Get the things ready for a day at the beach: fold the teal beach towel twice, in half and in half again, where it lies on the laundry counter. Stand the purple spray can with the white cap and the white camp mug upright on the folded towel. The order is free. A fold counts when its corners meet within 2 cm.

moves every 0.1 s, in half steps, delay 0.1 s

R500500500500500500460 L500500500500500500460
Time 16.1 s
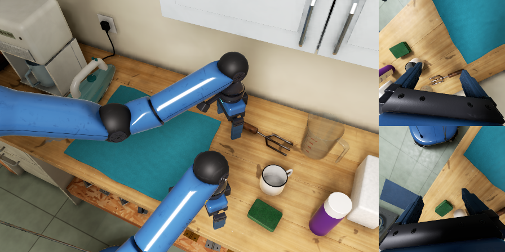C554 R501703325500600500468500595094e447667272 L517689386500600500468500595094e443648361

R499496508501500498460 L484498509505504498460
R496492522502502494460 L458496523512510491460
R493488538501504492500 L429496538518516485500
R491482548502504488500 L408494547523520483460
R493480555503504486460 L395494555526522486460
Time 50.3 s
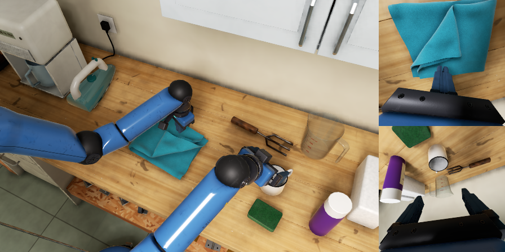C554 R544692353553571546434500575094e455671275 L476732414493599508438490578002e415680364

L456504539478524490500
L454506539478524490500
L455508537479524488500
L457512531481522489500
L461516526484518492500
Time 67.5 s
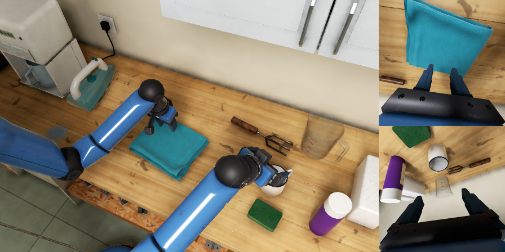C554 R544692353553571546434500575094e455671275 L462719415511597521413499549042e397689355

L422438567521494490500
L424436568521492490500
L422438569522492491500
L422438567522492491500
L425440564521492490500
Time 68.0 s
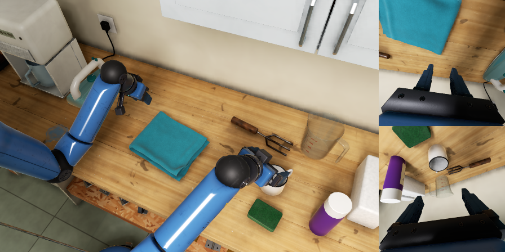C554 R544692353553571546434500575094e455671275 L443704431517591538410499544042e390690355

L431444560519494490500
L440450555518494492500
L447456547515494493500
L456462539513496494500
L463468531510496495500
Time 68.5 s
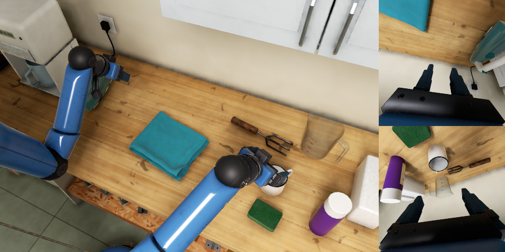C554 R544692353553571546434500575094e455671275 L425689447522581554408500539042e384690358

L472476524508498496500
L484488513504498499500
L494496504
hold
hold
R500502500 L501502498
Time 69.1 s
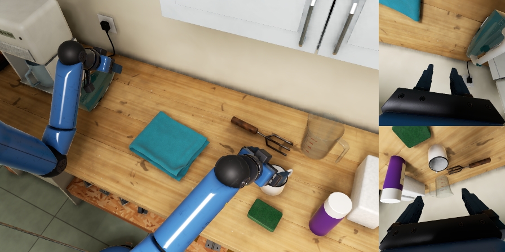C554 R544692353553571546434500575094e455671275 L421686451523579557407500537042e384690360

R500512500e498514499 L501512498e499514497
R498526499e498528499 L500526500e500528500
R498538499e498540499 L500538500e500538500
R502546501e498542499 L500546500e498542495
R502550501e499544497 L500550500e496544492
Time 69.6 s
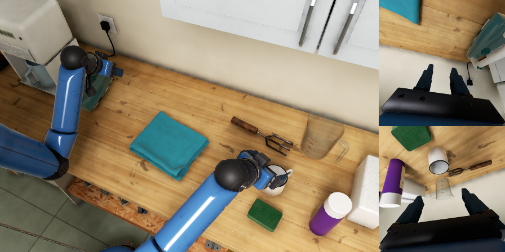C554 R544699353553571546434500575094e455678275 L421693450523579557407500537042e384698359

R500546500e499544497 L500548500e498542495
R498542499e498542499 L498542499e499542497
R498538499e498542499 L498538499e500540500
R500538500e500542500 L500538500e500540500
R500538500e500542500 L500538500e500540500
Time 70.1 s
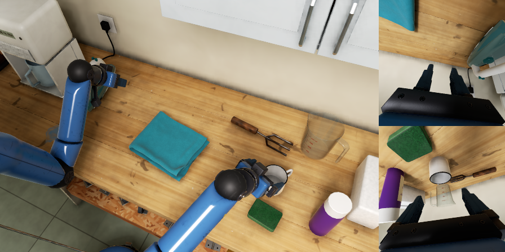C554 R544711353553571546434500575094e454690275 L421705450523579557407500537042e383709358

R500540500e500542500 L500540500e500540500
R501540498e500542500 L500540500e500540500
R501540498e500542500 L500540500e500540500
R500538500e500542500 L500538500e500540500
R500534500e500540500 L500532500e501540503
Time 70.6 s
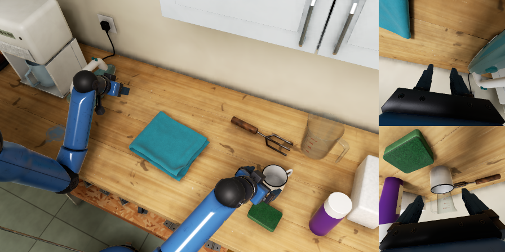C554 R544723353553571546434500575094e455701275 L421717450523579557407500537042e383720358

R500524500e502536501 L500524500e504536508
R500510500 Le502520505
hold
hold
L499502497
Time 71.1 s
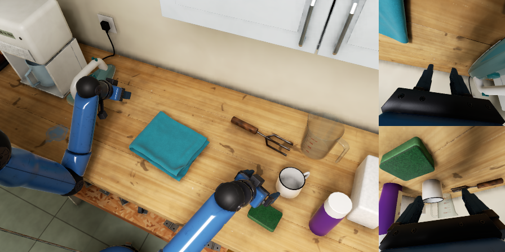C554 R544727353553571546434500575094e455705275 L421721451523579557407500537042e384725360

hold
hold
R510488497503502497500 L505478517503500499500
R521474495504502495500 L511452534505500498500
R532464495505502493500 L514430548508500496500
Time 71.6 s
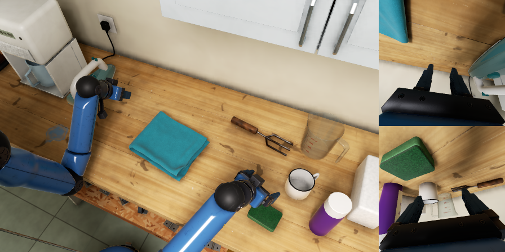C554 R546725352555570547435500576094e456705275 L422717453523578558407500537042e386723364

R538458495506504494500 L517420557510500497500
R541452494507504492500 L520412563510500497500
R541450492507504492500 L521410565510498495500
R538456490505504491500 L519414558510498495500
R532460493505504493500 L516422550508500496500
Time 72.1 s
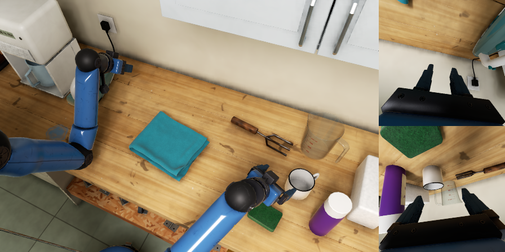C554 R557713351561563549437500578094e461700275 L427695469525572565407500536042e394712385

R528466493505504493500 L513432545508500496500
R525468494505504493500 L511444540508500496500
R518476496503502497500 L510456531505500498500
R514480497503502497500 L506464524504500499500
R509490499 L504480512503500499500
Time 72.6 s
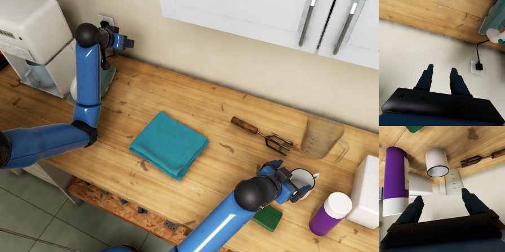C554 R563704349565558549440500580094e465697276 L430679480527568569407500536042e397703396

R503496499 L501492503
hold
hold
R500502500 L500502500
R500510500e500510500 L500510500e501510498
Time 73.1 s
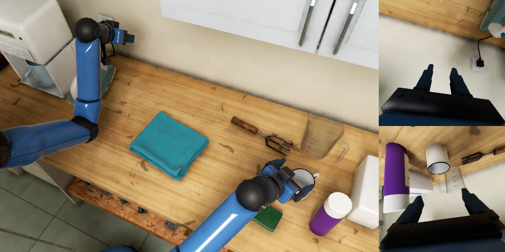C554 R564704349566557549440500580094e465697276 L430677481527567569407500536042e397702396

R500524500e500526500 L500524500e500526500
R498538499e500540500 L500538500e500540500
R500548500e498544499 L500548500e499546496
R500550500e499544497 L500550500e498546493
R500546500e498542499 L498544499e499544496
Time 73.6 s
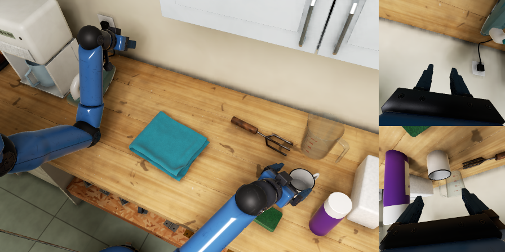C554 R564713349566557549440500580094e464707276 L430687481527567569407500536042e397713396

R498540499e500540500 L498540499e500542500
R498536499e500540500 L498538499e500540500
R500536500e500540500 L500538500e502540501
R500532500e504538501 L500530500e502536505
R500516500e504526501 L501516498e504522506
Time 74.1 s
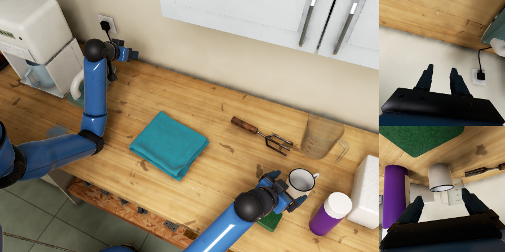C554 R564725349566557549440500580094e464718276 L430698481527567569407500536042e397724396

hold
hold
L498498499
hold
R500502500
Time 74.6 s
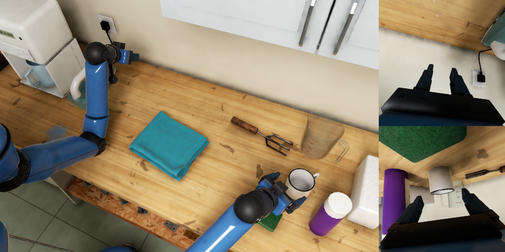C554 R564725349566557549440500580094e465719276 L430699481527567569407500536042e397725396

R513508511
R530518524
R539526533
R545534535
R541534532
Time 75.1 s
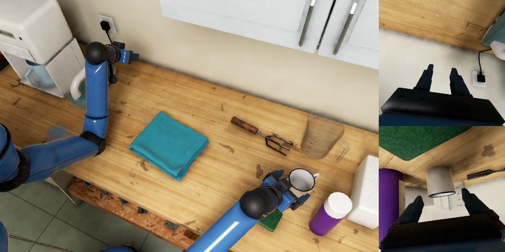C554 R571730355566557549440500580094e470710280 L430699481527567569407500536042e397725396

R533532525
R525528520500498500500
R520522516
R512512509500500500500
R504504501
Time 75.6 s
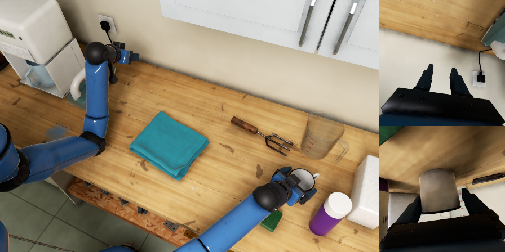C554 R579738361565557550440500580094e476696285 L430699481527567569407500536042e397725396

hold
hold
R500500500500500500460
R500500500500500500460
R500498500500500500460 L500500500
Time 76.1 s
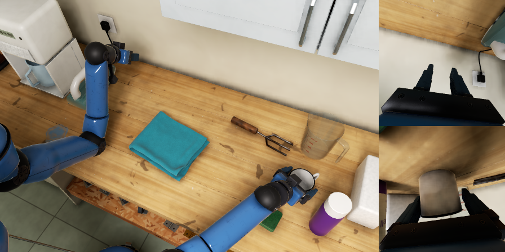C554 R579739361565557549440500580086e477696285 L430699481527567569407500536042e397725396

R500498500500500500460
R500500500500500500490
R500500500500500500490
R500500500500500500490
hold
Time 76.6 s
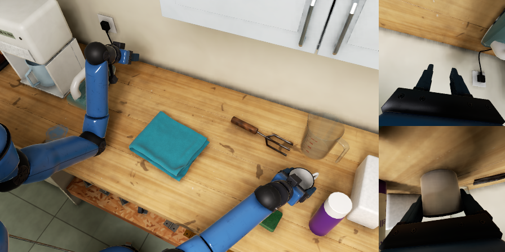C554 R579739361565557549440500580081e477695285 L430699481527567569407500536042e397725396

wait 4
R496476501
R490450505500498500500
R474432512500494500500
R455432520500490500500
R431450532501486498500
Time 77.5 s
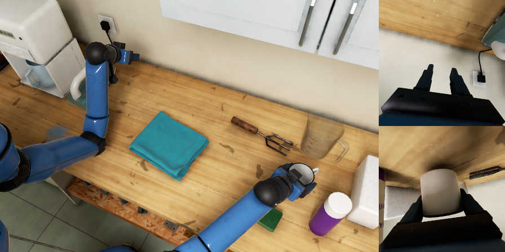C554 R575728363564558551437500578081e473701285 L431699481527567569407500536042e397725396

R410476544500480500500
R399494550500478500500
R399498550500478500500
R399500550500476500500
R397498550502476501500
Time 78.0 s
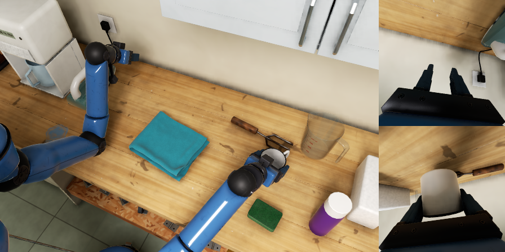C554 R550723375553558562424500565081e462714286 L430699481527567569407500536042e397725396

R397500550502476501500
R397500548500478500500
R397500548500478500500
R397500550500476500500
R397500548500476500500
